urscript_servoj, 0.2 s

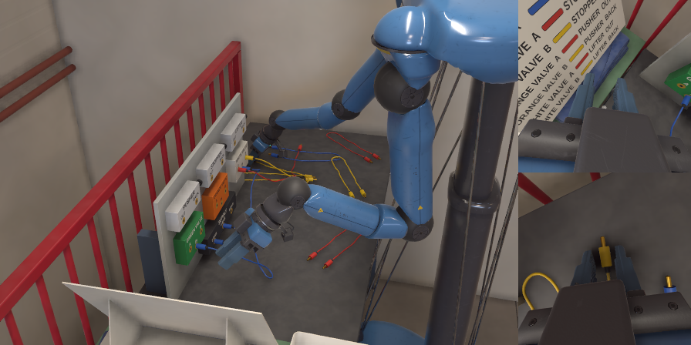R joints 27 28 41 11 -38 -20, 632 -461 18, 52 -12 -85, -23 -97 0, 28. L joints 27 -16 136 -1 -72 1, 429 398 273, 65 35 -67, 47 -88 0, 28. Torso joints 772. Base. Camera 32 1381 1157, 25 -81 -53, -96 -28 -3
servoj([0.4631, 0.4896, 0.7204, 0.1989, -0.6680, -0.3559]) # right
rq_move(178) # right
servoj([0.4735, -0.2797, 2.3727, -0.0177, -1.2612, 0.0172]) # left
rq_move(179) # left
set_torso([0.772])
set_base([0.000, 0.000, 0.0000])

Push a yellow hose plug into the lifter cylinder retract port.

servoj([0.4633, 0.5013, 0.6888, 0.2037, -0.6489, -0.3623]) # right
rq_move(254) # right
servoj([0.4690, -0.2778, 2.3710, -0.0219, -1.2621, 0.0208]) # left
set_base([0.000, 0.000, 0.0005])
